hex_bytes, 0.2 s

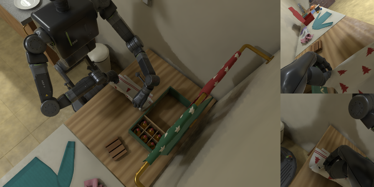R -125 1177 632, 1 100 0, 66 -1 75, 0, tips 13 49 121, 19 56 126, 3 56 125, -13 52 122, -28 53 110. L 58 1177 469, 0 100 1, 66 0 75, 0, tips 16 -47 121, 24 -58 126, 4 -55 124, -12 -51 122, -28 -54 109. Base. Camera 2052, 6 91 41, 100 -7 0

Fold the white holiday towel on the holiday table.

8067238ED800800800FFF8008008008008008008008008008008008008008008007F971B8F5800800800FFF800800800800800800800800800800800800800800800800800800
